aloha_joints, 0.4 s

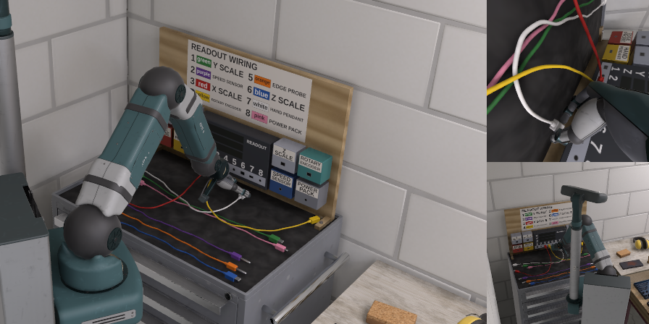R joints -38 44 105 -20 -73, 588 379 30, 76 -13 -63, 2 98 -18, 11, tips 14 13 126, 20 37 111, 5 40 64. Torso joints 732. Base. Camera -255 -1235 1118, 41 78 -48, 90 -43 6
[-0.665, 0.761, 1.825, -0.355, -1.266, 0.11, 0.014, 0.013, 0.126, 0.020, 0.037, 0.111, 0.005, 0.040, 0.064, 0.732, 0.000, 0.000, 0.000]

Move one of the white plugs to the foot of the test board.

[-0.663, 0.811, 1.822, -0.431, -1.245, 0.00, 0.014, 0.017, 0.126, 0.020, 0.035, 0.109, 0.005, 0.040, 0.064, 0.732, 0.000, 0.000, 0.000]
